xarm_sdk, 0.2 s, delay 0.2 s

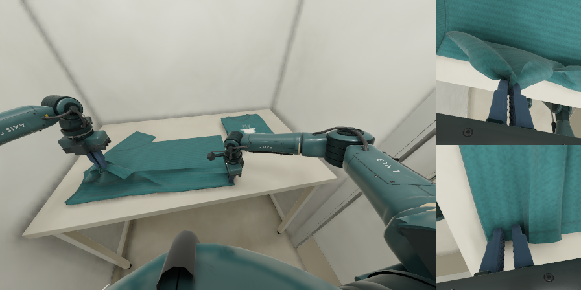R 486 -145 17, 0 1 -100, 100 0 0, 12. L 529 324 163, -8 1 -100, -1 -100 -1, 5. Base. Head -11 41. Camera 112 -16 550, 74 -14 -65, -19 -98 0
right.set_servo_cartesian([486.1, -145.4, 17.4, -179.9, -0.6, 90.0])
right.set_gripper_position(95)
left.set_servo_cartesian([529.2, 323.8, 163.3, -179.7, 4.3, -0.4])
left.set_gripper_position(40)
base.move(0.0, 0.0, 0.0)
head.move(-11.0, 40.9)

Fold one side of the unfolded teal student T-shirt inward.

right.set_servo_cartesian([486.1, -145.5, 15.8, -179.8, -0.6, 90.0])
left.set_servo_cartesian([477.6, 321.3, 181.5, -179.6, 11.0, -0.2])
left.set_gripper_position(52)
